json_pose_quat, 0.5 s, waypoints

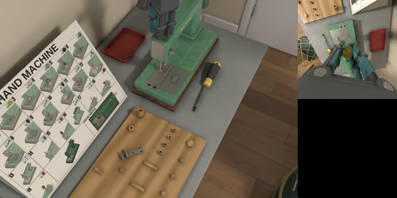R 893 -40 234, -1 0 -100, 73 -69 -1, 24. Base. Camera 727 605 840, 17 -54 -82, -96 -29 -1
{"arm": {"position": [0.893, -0.040, 0.234], "rotation": [0.002, -0.918, -0.396, 0.002], "gripper": 0.024}, "base": [0.000, 0.000, 0.000]}

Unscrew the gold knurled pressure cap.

{"arm": {"rotation": [0.005, -0.669, -0.743, 0.001], "gripper": 0.016}, "base": [0.000, 0.000, -0.001]}
